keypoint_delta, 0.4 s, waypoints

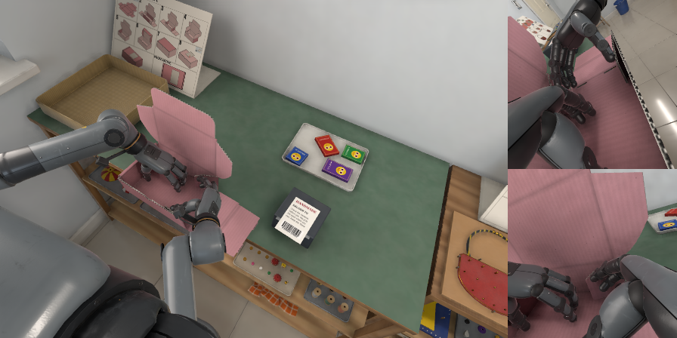R -131 716 418, -67 57 48, 59 2 81, 92, tips 17 -8 123, 29 102 124, 6 98 124, -17 98 121. L -219 756 484, 1 100 0, -97 1 24, 83, tips 17 4 124, 28 -96 125, 6 -95 124, -17 -97 121. Base. Camera 773, 6 81 58, 100 -7 0

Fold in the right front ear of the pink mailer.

R500502503503500504498500497t500502500i500497501m500500500r500499500 L498512502514499493483500501t500495501i500501500m500499501r500500500 B500500500
